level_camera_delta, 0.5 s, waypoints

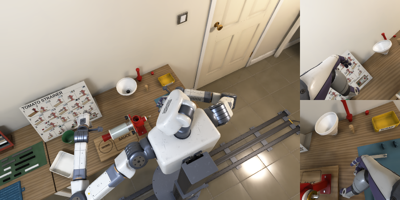R -35 1348 719, -61 57 -55, -17 59 79, 54, tips 15 0 124, 15 94 125, 6 43 74, -10 40 66, -21 39 59. L -471 1147 544, -9 93 36, 22 38 -90, 73, tips 15 -3 125, 24 -91 126, 6 -91 125, -10 -40 66, -22 -39 59. Base. Camera 2270, -6 86 51, 100 7 0

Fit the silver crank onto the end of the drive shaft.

R523524564566466461518t499488499i500512498m500500500r500500499l500500500 L500500500i500500500m500500500r500500499l501500500 B500500500
